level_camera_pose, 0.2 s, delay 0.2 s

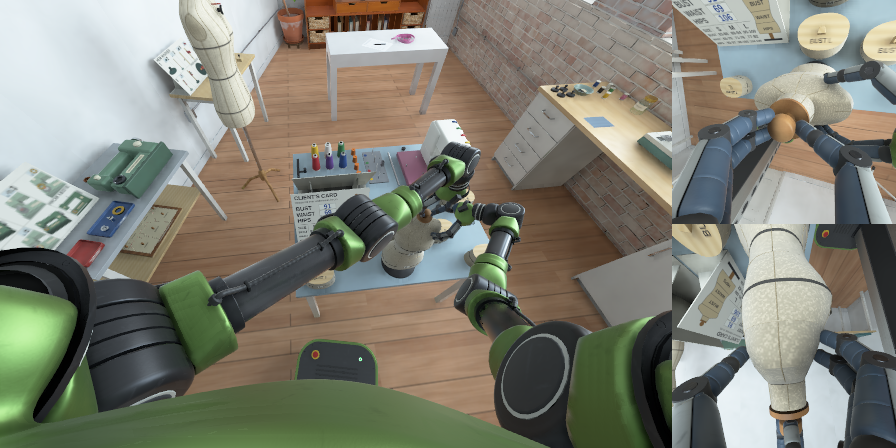R 361 742 453, -82 57 -10, 11 0 -99, 72, tips 0 -46 146, 12 45 147, -12 40 147. L 313 647 449, -30 95 -1, 95 30 2, 22, tips 0 20 145, 12 -18 146, -12 -20 146. Base. Camera 1096, 0 85 53, 100 0 0
R590686363418557490511500401072t500500500i500500500m500500500 L578662362470595499595530502022t500500500i500500500m500500500 B500500500

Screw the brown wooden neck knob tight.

R590686363418557490511500401057t500509499i500491500m500493499 L578662362485596525545529416007t500490497i500508498m500508497
